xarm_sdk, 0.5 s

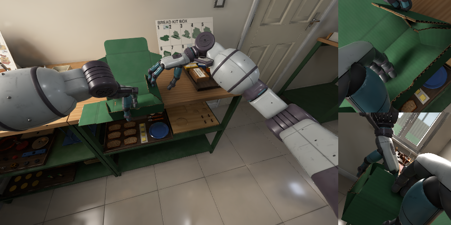R 750 -105 959, -1 42 -91, 0 91 42, 64, tips 22 16 153, 30 99 154, 6 102 154. L 691 59 877, -8 2 -100, -97 24 8, 75, tips 21 -10 153, 30 -105 155, 6 -106 155. Base. Camera 231 -19 1320, 67 -16 -73, -23 -97 0
right.set_servo_cartesian([750.3, -104.7, 959.4, 155.0, -0.5, -179.6])
right.set_gripper_position(457)
right.move_thumb(21.5, 16.2, 153.4)
right.move_index(30.2, 99.0, 154.2)
right.move_middle(5.7, 102.2, 154.4)
left.set_servo_cartesian([691.0, 59.4, 877.1, 175.3, -0.1, -104.1])
left.set_gripper_position(535)
left.move_thumb(21.5, -10.2, 153.2)
left.move_index(30.3, -105.1, 155.0)
left.move_middle(5.6, -106.0, 154.7)
base.move(0.0, 0.0, 0.0)

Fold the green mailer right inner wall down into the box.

right.set_servo_cartesian([752.2, -74.5, 940.1, 169.1, -0.1, -179.1])
right.set_gripper_position(245)
right.move_thumb(21.5, 24.3, 152.7)
right.move_index(30.3, 92.4, 154.1)
right.move_middle(5.8, 92.3, 154.2)
left.set_servo_cartesian([688.9, 61.4, 866.0, 172.9, 0.1, -104.3])
left.set_gripper_position(512)
left.move_thumb(21.4, -11.5, 153.3)
left.move_index(29.2, -100.1, 154.0)
left.move_middle(6.1, -108.0, 155.3)
base.move(-0.2, 0.0, 0.0)
